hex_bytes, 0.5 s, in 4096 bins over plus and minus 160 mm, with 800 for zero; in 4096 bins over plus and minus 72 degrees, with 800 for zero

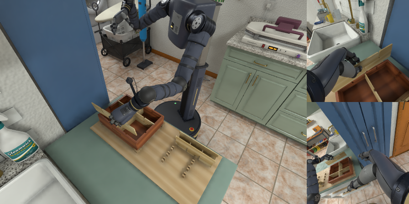R -182 404 1056, 36 54 -77, -93 13 -34, 96, tips 15 -12 123, 21 106 124, 4 106 125, -13 107 122, -28 104 102. L -172 630 522, -35 88 33, 74 5 67, 0, tips 17 -43 122, 21 -59 125, 3 -54 123, -10 -40 66, -22 -39 60. Base. Camera 809, 1 70 71, 100 -1 0

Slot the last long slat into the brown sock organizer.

80080080080080080000080080080080080080080080080080080080080080080081DB658568C5834852FFF800800800800800800800800800800800800800800800800800800
